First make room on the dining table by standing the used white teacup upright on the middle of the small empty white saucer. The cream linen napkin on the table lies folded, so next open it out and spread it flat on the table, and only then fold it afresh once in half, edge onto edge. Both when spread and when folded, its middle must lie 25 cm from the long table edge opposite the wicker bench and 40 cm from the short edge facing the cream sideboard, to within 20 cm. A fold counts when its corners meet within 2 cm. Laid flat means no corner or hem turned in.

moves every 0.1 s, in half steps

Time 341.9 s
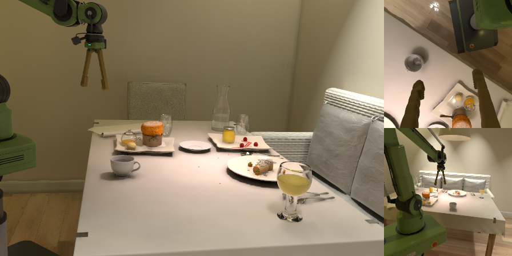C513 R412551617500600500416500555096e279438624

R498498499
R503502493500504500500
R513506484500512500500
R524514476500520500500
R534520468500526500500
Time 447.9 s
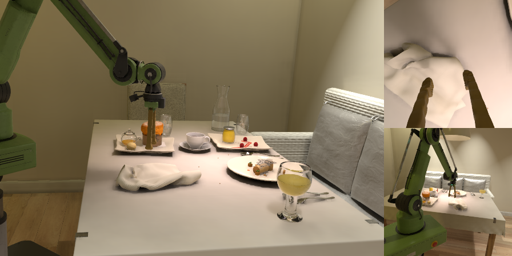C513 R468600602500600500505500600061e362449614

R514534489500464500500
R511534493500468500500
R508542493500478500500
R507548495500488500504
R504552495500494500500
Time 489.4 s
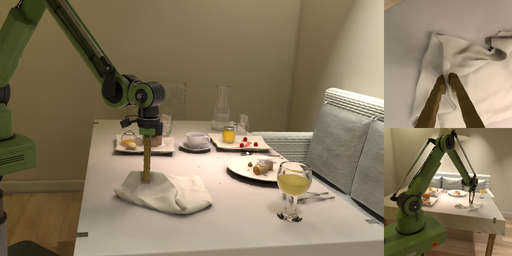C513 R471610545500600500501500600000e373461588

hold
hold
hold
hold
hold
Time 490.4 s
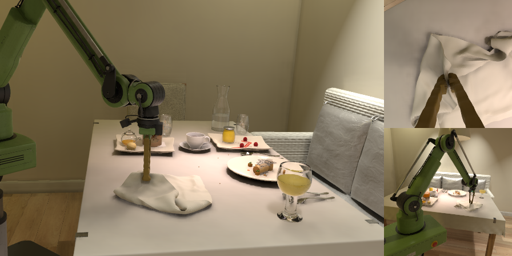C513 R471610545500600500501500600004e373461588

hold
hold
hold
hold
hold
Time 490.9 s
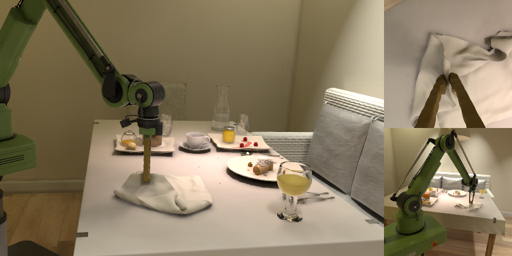C513 R471610545500600500501500600000e373461588

hold
hold
hold
hold
hold
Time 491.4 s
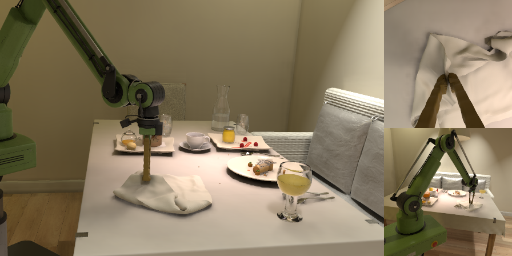C513 R471610545500600500501500600004e373461588

hold
hold
hold
hold
hold
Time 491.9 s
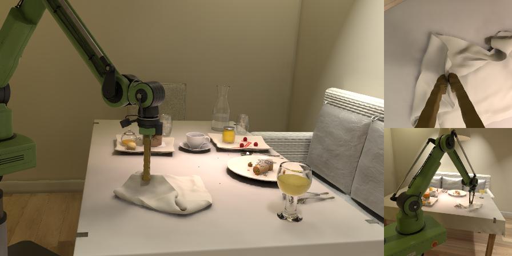C513 R471610545500600500501500600003e373461588

hold
hold
hold
hold
R507506503
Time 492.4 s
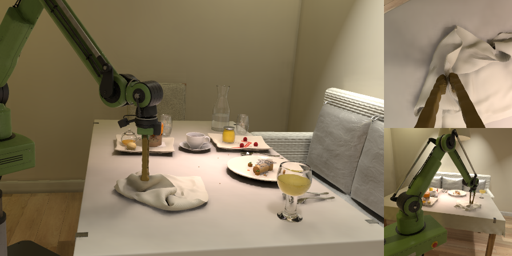C513 R470610543501600501501499600003e373461588

R501498508
hold
hold
hold
hold
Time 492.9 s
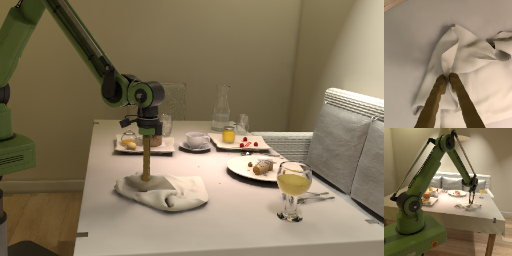C513 R471610545500600500501500600000e373461588

hold
hold
hold
hold
hold
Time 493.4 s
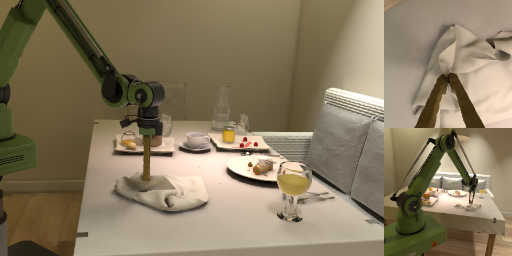C513 R471610545500600500501500600001e373461588

R495490491504500498500
R489480481510500498500
R484472466513500497500
R481470456515500497500
R500500500500500500500
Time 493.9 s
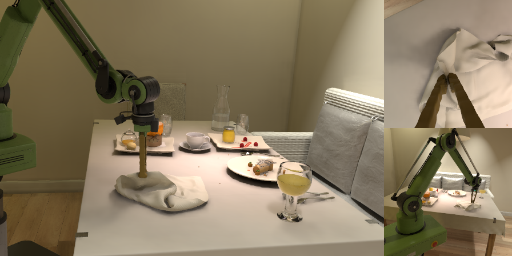C513 R468605539502600508501492600005e369460585

hold
hold
R502500504
R497500497
hold
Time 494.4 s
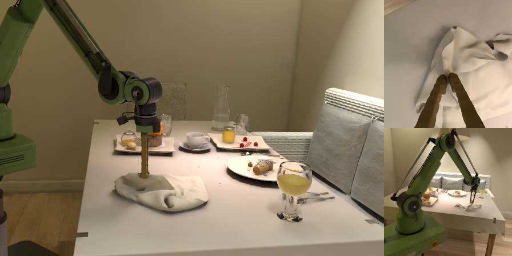C513 R469607542501600505501495600004e371460587

R498498496
hold
hold
hold
hold
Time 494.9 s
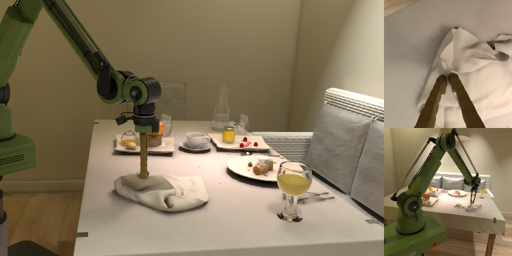C513 R469607541501600505501495600000e371460586

hold
hold
hold
hold
hold
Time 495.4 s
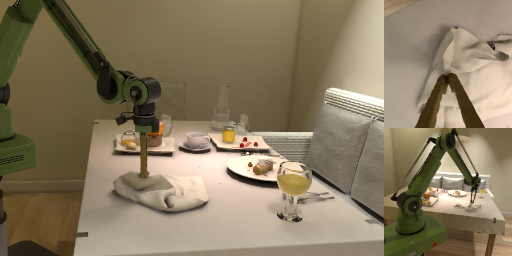C513 R469607541501600505501495600002e371460586

hold
hold
hold
hold
hold
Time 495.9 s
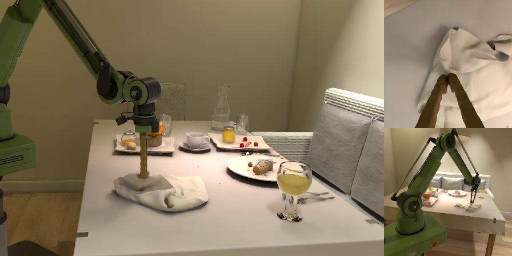C513 R469607541501600505501495600004e371460586

hold
hold
hold
hold
hold
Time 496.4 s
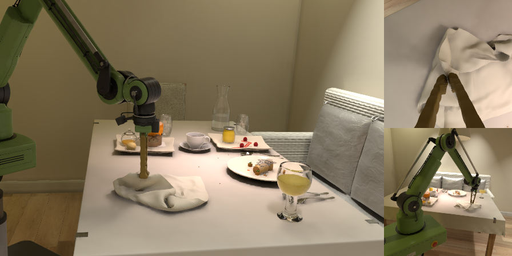C513 R469607541501600505501495600002e371460586

hold
hold
hold
hold
hold
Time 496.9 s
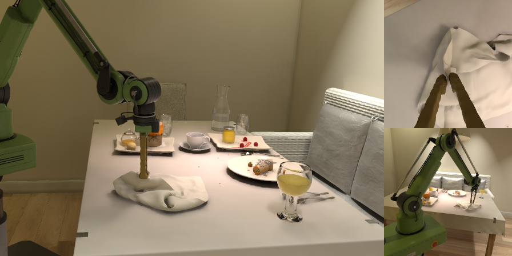C513 R469607541501600505501495600001e371460586

hold
hold
hold
hold
hold
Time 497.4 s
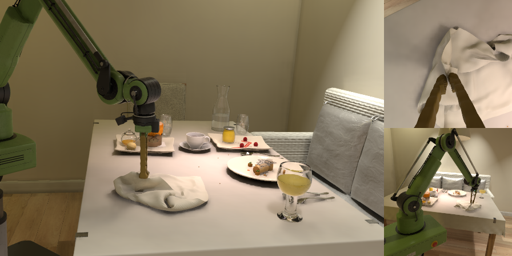C513 R469607541501600505501495600000e371460586

hold
hold
hold
R491492485504500498500
R485484467510500498500
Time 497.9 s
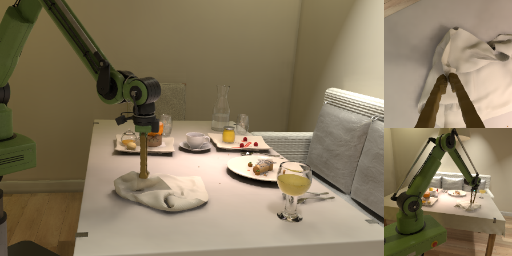C513 R469606541502600506501494600000e370460586

R477478448517500495500
R477480440522500495500
R474484430525500495500
R474492425525500495500
R472502426523500493500
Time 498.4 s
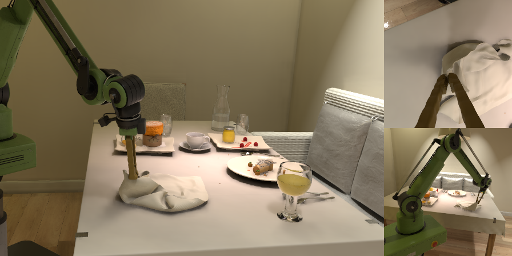C513 R462602525506597525501475597000e367463574

R472510426523500493500
R476520424524500496500
R481526425524498496500
R481530428522498495500
R480532430522500495500
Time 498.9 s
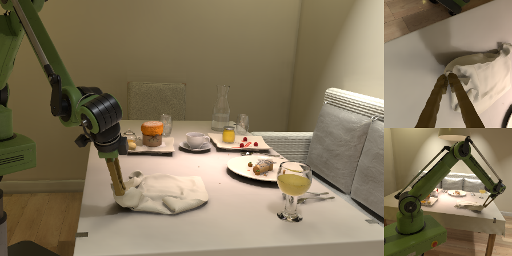C513 R456607506511589544498455590000e368475555

R486538432519500495500
R492544437517500495500
R495538452513500497500
R498526470508500499500
R502510488
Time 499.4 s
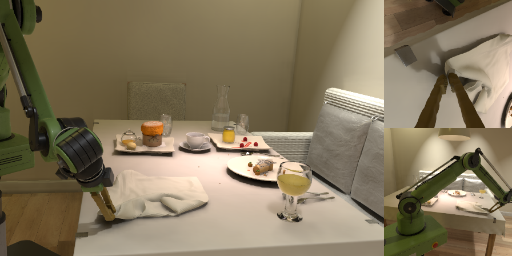C513 R453617490514581557496443582000e371491541

R506502505500500500500
hold
hold
hold
hold
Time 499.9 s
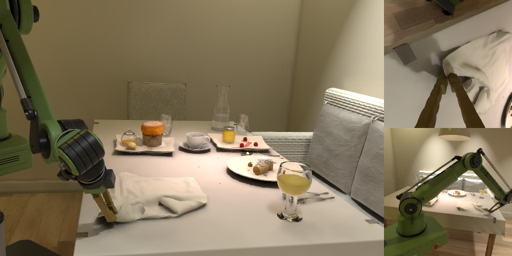C513 R454617492514581557496443582000e372490543

hold
hold
hold
R507498511
R502500501500500500514
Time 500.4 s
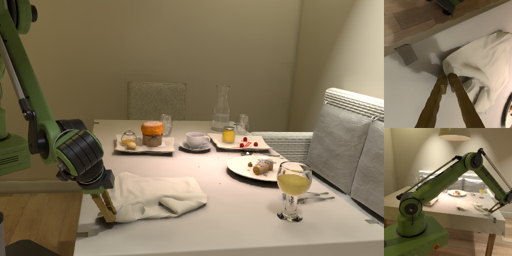C513 R454617491514581557496443582000e372490543

R498504499
R500504500500500500529
R500496500
R498486493500500500515
R494472482
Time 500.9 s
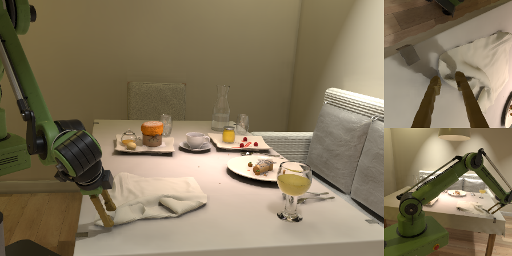C513 R453617490514581557496443582031e372490543

R494458472497500500504
R494438469493500502500
R501424483487500503500
R514422509479498504500
R526428531472496506500
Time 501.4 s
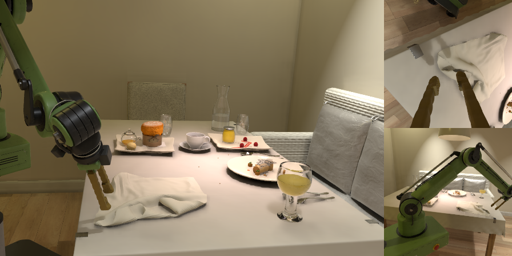C513 R453601485513586550497450586035e368481548

R537436550469496506500
R539440557469498506500
R543444558471496505500
R548450555473496504500
R552452557473494504500
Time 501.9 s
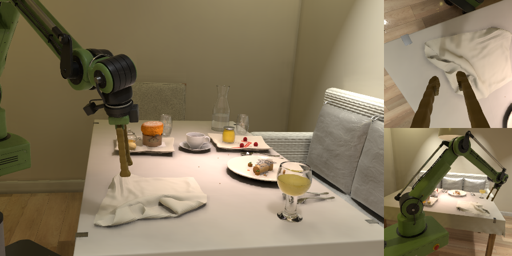C513 R464585498506596527495474596035e367466568

R555452560476494504500
R559456561479494504500
R563460559480494502500
R566464561480494502500
R562470557482494503500
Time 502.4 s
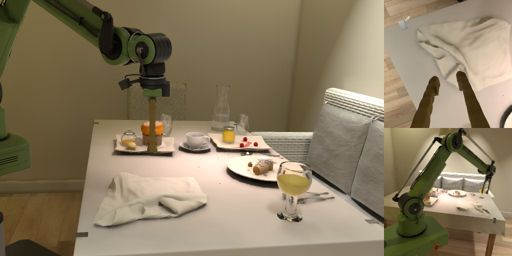C513 R479574513502600507490493599035e370461582

R547480543486496501500
R530488527492498501500
R511492512
hold
R493498492
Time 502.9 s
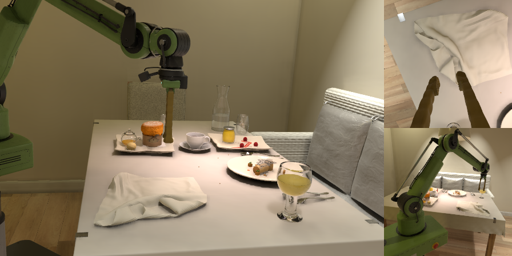C513 R487571522500600500488500599035e372461585

R491500485501500498500
R488500480501496498500
R486502479501490498500
R503508500501480498500
R511516512500472500500
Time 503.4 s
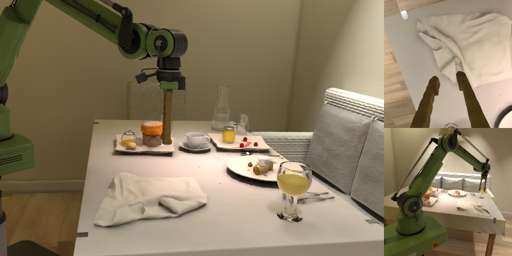C513 R486572520501600500481500598035e371461584

R514522514499466502500
R514526514499464502500
R511528509500464500500
R503532503501464498500
R499534494501464498500
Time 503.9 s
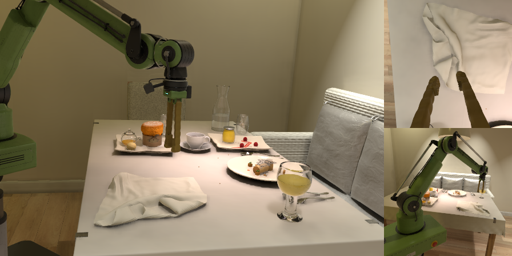C513 R491579524500600499451500587035e375464583

R496534492503464500500
R505538507500464500503
R508540509500464500500
R506542505500464500500
R503544497500464500500
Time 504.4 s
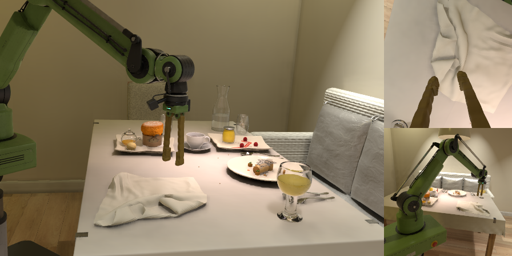C513 R492590525500600500426500567038e378467582

R499544494500464500496
R500544500500464500500
R500544500500466500495
R499546502500466500500
R503552503500468500500
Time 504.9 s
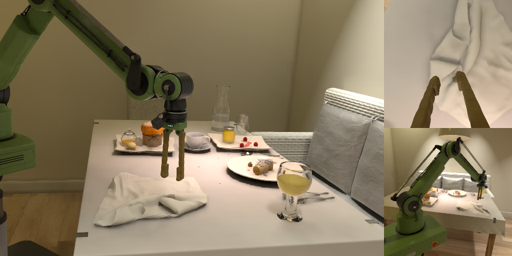C513 R492602525500600500408500540033e383472580

R500556500500474500500
R498560499500482500500
R498566499502488501500
R498560499502492501500
R500546497500494500500
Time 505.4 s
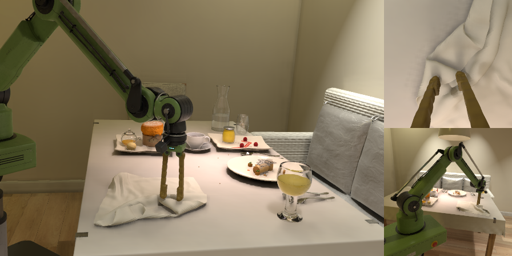C513 R492618525500600500403500525033e389479577

R498528496
R500514497
R498504499
hold
hold
